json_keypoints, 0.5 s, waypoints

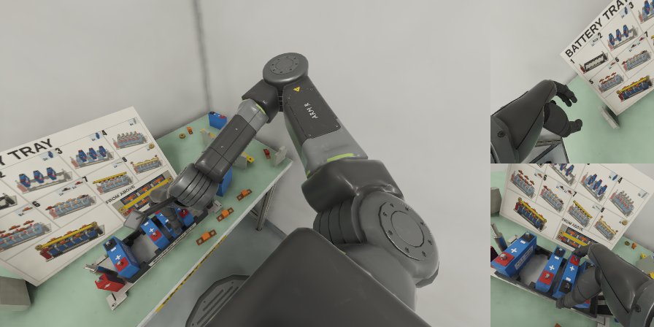R 368 -34 79, -4 24 -97, 99 12 -1, 96, tips 15 -8 124, 23 106 124, 6 105 125, -10 43 56, -22 41 51. L 455 341 216, 0 0 -100, -100 0 0, 36, tips 15 -21 124, 24 -72 125, 6 -72 126, -10 -40 66, -21 -39 59. Base. Head -42 45. Camera 84 -53 533, 48 -47 -74, -67 -74 4
{"right": {"points": [372.7, -63.1, 195.4, 310.4, -41.5, 79.6, 425.5, -27.3, 78.4], "thumb": [15.1, -8.1, 123.7], "index": [23.2, 106.4, 124.0], "middle": [6.5, 105.1, 125.1], "ring": [-9.8, 42.9, 56.3], "little": [-21.9, 41.4, 51.1]}, "left": {"points": [455.8, 341.0, 335.5, 427.5, 341.2, 215.6, 483.4, 341.0, 215.4], "thumb": [14.8, -21.1, 124.2], "index": [23.8, -72.3, 125.1], "middle": [6.0, -71.9, 125.7], "ring": [-9.7, -39.9, 65.9], "little": [-21.2, -38.8, 59.2]}, "base": [0.0, 0.0, 0.000], "head": [-0.732, 0.787]}

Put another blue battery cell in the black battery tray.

{"right": {"points": [371.4, -91.8, 245.7, 313.7, -63.5, 129.0, 429.5, -69.7, 127.8], "thumb": [15.1, -13.0, 122.8], "index": [24.1, 106.1, 124.6], "middle": [6.4, 106.4, 125.0], "ring": [-9.7, 39.3, 64.1], "little": [-21.3, 39.6, 58.9]}, "left": {"points": [455.4, 341.1, 335.7, 427.2, 341.4, 215.8, 483.1, 341.3, 215.7], "thumb": [14.9, -21.5, 124.3], "index": [23.9, -71.8, 125.9], "middle": [6.0, -72.0, 125.7], "ring": [-9.8, -39.9, 65.5], "little": [-20.6, -38.9, 58.9]}, "base": [0.0, 0.1, 0.000], "head": [-0.729, 0.787]}
